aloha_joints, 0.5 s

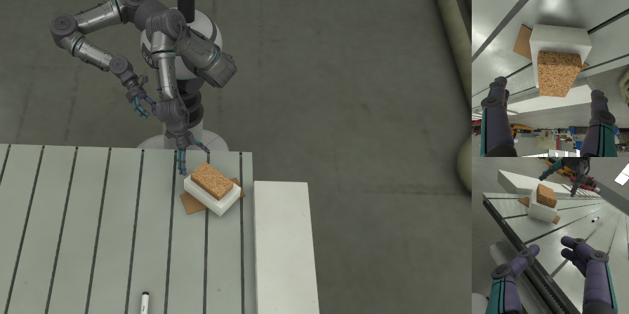R joints 86 25 84 132 19 30 -53, 234 119 110, 16 95 -28, 87 -1 49, 22, tips 0 -17 96, 8 16 96, -8 16 96. L joints 152 -23 -37 122 11 -35 -27, 261 339 126, -4 50 -86, -100 -9 -1, 83, tips 0 51 96, 8 -50 97, -8 -50 97. Torso joints 195. Camera 879 985 1447, -44 -36 -82, -70 71 7
[2.647, -0.410, -0.650, 2.135, 0.192, -0.611, -0.479, 1.00, 0.000, 0.051, 0.096, 0.008, -0.050, 0.097, -0.008, -0.050, 0.097, 1.494, 0.434, 1.458, 2.300, 0.332, 0.517, -0.927, 0.27, 0.000, -0.017, 0.096, 0.008, 0.016, 0.096, -0.008, 0.016, 0.096, 0.195]

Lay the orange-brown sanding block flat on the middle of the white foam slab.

[2.776, -0.407, -0.401, 1.978, -0.030, -0.851, -0.135, 1.00, 0.000, 0.051, 0.096, 0.008, -0.049, 0.097, -0.008, -0.049, 0.097, 1.492, 0.434, 1.458, 2.300, 0.331, 0.518, -0.928, 0.27, 0.000, -0.017, 0.096, 0.008, 0.017, 0.096, -0.008, 0.016, 0.097, 0.195]
